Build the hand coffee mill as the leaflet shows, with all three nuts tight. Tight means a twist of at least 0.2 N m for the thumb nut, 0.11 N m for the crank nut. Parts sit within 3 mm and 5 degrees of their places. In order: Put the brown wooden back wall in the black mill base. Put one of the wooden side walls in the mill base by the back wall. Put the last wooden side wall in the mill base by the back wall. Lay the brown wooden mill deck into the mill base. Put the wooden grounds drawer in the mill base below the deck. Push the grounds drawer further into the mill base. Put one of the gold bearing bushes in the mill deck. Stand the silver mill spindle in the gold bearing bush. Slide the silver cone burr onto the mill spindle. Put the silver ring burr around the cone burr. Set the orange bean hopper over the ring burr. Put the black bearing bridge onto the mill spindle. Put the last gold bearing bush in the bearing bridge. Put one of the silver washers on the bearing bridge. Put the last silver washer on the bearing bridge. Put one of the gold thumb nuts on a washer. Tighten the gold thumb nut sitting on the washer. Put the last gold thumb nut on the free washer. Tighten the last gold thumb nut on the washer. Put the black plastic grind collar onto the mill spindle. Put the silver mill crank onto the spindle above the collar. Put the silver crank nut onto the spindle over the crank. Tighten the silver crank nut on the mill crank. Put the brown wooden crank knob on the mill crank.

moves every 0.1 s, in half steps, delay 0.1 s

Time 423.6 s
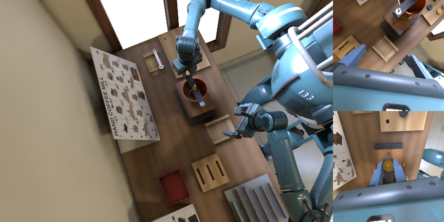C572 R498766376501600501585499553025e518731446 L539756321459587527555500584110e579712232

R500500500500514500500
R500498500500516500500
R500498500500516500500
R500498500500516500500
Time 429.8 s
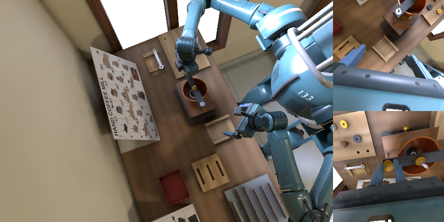C572 R498766376501600499543498410025e518732446 L539755321459587527555500584110e579712232

R497498499500514500500
R497498499500514500500
R497498499500516500500
R497498499500516500500
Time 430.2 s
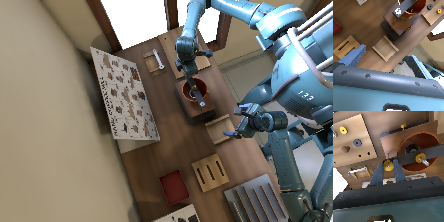C572 R498766376501600499533498406025e518732446 L539755321459587527555500584110e579712232

R498498501500516500500e501492502
R498498501500516500500
R498498501500516500500
R498498501501516502500
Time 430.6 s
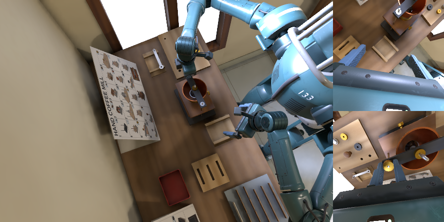C572 R498766376501600498521498402025e518731446 L539755321459587527555500584110e579712232

R500498500501516502500
R500498500500516500500
R500498500500516500500
R498496501500516500500
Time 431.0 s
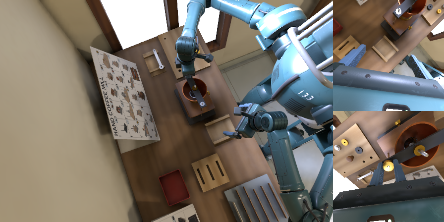C572 R498766376501600498509498400025e518731446 L539756321459587527555500584110e579712232

R498498501500514500500
R498498501500516500500
R498498501500516500500
R498498501501516502500
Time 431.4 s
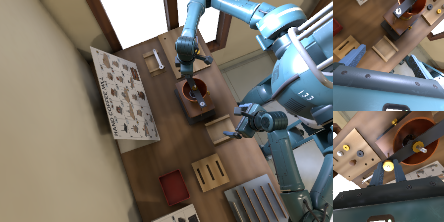C572 R498766376501600498497498400025e518731446 L539755321459587527555500584110e579712232

R498498501501516502500
R498500501500516500500
R498500501500516500500
R498500501500516500500
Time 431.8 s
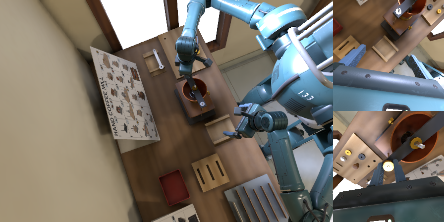C572 R498766376501600498486498401025e518731446 L539755321459587527555500584110e579712232

R500500500500516500500
R500498500500514500500
R500498500500508500500
hold
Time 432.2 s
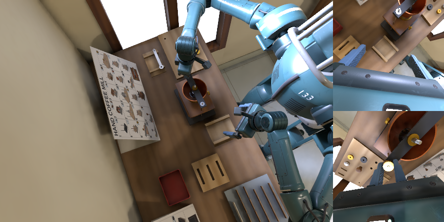C572 R498766376500600498474498403025e518731446 L539756321459587527555500584110e579712232

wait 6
R500496500
hold
hold
R500496500501500502514
R500496500501500502510
R500496500500500500500
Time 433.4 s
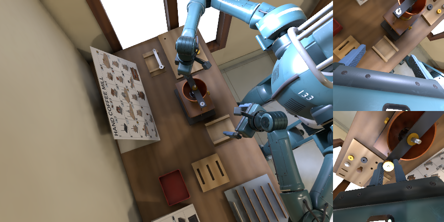C572 R498766376500600498473498404030e518731446 L539755321459587527555500584110e579712232

hold
R500502500
hold
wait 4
R500502500
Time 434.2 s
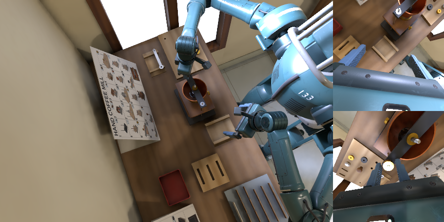C572 R498766376500600498473498404035e518731446 L539756321459587527555500584110e579712232

hold
hold
hold
R500500500500482500500
R500500500500462500500
